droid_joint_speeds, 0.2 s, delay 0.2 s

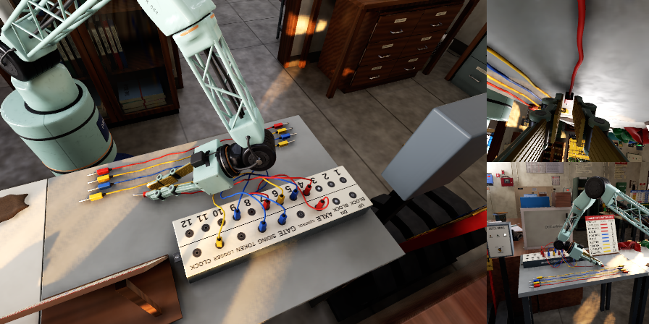R joints 48 53 96 -26 88 -15, 305 -529 29, -83 26 -50, -30 -95 0, 19. Torso joints 15. Base. Camera 361 -997 700, 27 56 -79, 93 -38 5

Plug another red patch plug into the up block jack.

[0.00, 0.00, 0.00, 0.00, 0.01, 0.00, 1.00, 0.000, 0.000, 0.000, 0.00]
